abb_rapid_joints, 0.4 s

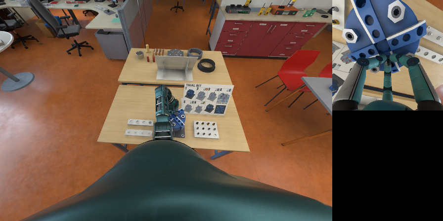R joints 2 34 63 -40 -104 -83, 540 -88 206, 0 0 -100, 30 96 0, 10, tips 0 -12 152, 12 7 152, -12 7 152. Torso joints 834. Camera 98 -6 954, 53 -5 -85, -9 -100 0
MoveAbsJ [2.4,33.5,62.6,-39.8,-104.2,-82.6], vmax, fine, tool0;
g_MoveTo 10.1;
Set_thumb [0.0,-11.7,152.3];
Set_index [12.4,7.2,151.7];
Set_middle [-12.2,7.0,152.2];
Set_torso [834.1];

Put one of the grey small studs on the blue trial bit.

MoveAbsJ [2.4,33.7,61.7,-39.7,-103.7,-82.1], vmax, fine, tool0;
g_MoveTo 0.0;
Set_thumb [0.0,-1.4,147.3];
Set_index [-0.8,1.1,144.7];
Set_middle [1.9,-1.5,143.8];
